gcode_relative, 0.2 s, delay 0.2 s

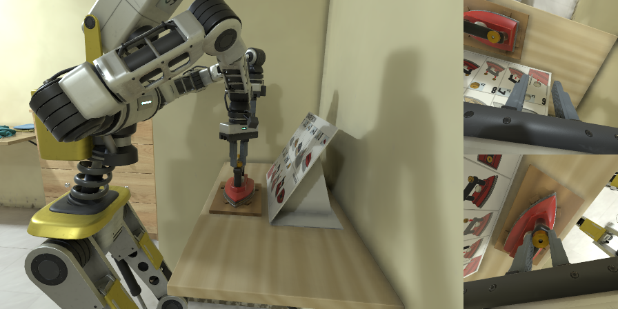R 347 113 133, 0 0 -100, -79 -62 0, 25. L 396 334 245, 0 0 -100, 3 100 0, 38. Base. Camera 340 -710 363, -2 97 -24, 100 2 2

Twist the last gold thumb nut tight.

T1 G91 G1 X0.2 Y0.4 Z-0.2 A-0.5 B0.0 C-9.1 S18.5
